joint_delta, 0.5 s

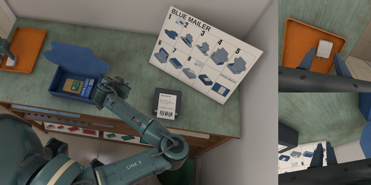R joints 74 43 -94 120 32 -79 86, 492 -147 129, 64 -3 -77, 4 100 -1, 10. L joints 88 79 -112 98 -94 67 -135, 393 455 58, 0 0 -100, -43 90 0, 48. Torso joints 422. Base. Camera 146 -380 984, 36 17 -92, 44 -90 1

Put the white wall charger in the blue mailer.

R509502506505512493496500 L497497503498497502503506 T492 B500500500
